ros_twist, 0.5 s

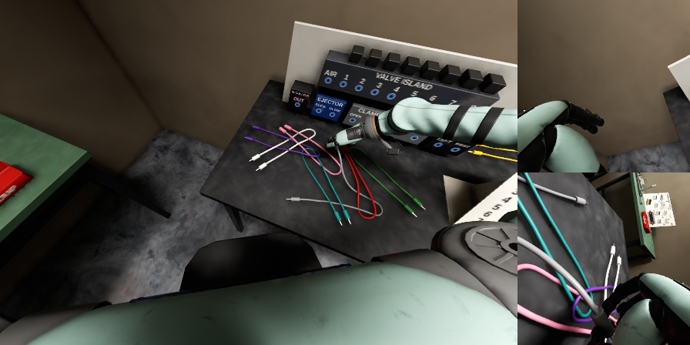R 435 -317 68, 42 1 -91, -5 100 -1, 3, tips 14 27 90, 17 48 91, 5 38 53. L 467 27 567, 0 0 -100, -100 0 0, 81, tips 13 10 103, 18 -89 104, 3 -90 105. Base. Head -8 56. Camera 109 -12 534, 47 -8 -88, -14 -99 1

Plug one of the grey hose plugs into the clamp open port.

right_twist: {linear: {x: 0.052, y: -0.098, z: -0.013}, angular: {x: 0.01, y: -0.01, z: -0.61}}
right_gripper: {position: 0.000}
right_thumb: {thumb_x: 0.000, thumb_y: 0.000, thumb_z: 0.000}
right_index: {index_x: 0.000, index_y: 0.000, index_z: 0.000}
right_middle: {middle_x: 0.000, middle_y: 0.000, middle_z: 0.000}
left_twist: {linear: {x: 0.000, y: 0.000, z: 0.000}, angular: {x: 0.00, y: 0.00, z: 0.00}}
left_gripper: {position: 0.081}
left_thumb: {thumb_x: 0.000, thumb_y: 0.000, thumb_z: 0.000}
left_index: {index_x: 0.000, index_y: 0.000, index_z: 0.000}
left_middle: {middle_x: 0.000, middle_y: 0.000, middle_z: 0.000}
cmd_vel: {linear: {x: 0.000, y: 0.000}, angular: {z: 0.000}}
head: {pan: 0.00, tilt: 0.00}
